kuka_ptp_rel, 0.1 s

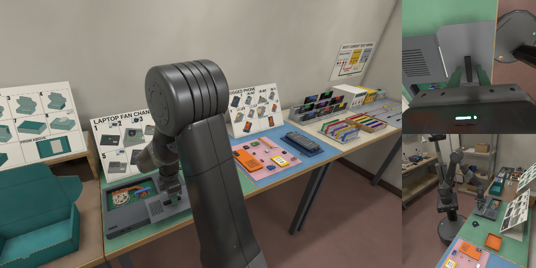R joints -64 35 97 -1 48 -79, 316 367 53, 1 0 -100, -60 -80 0, 36. Torso joints 455. Base. Camera -89 42 659, 76 38 -52, 45 -89 0

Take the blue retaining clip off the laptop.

PTP_REL {A1 -0.19, A2 -0.72, A3 -0.99, A4 0.02, A5 1.71, A6 0.16}
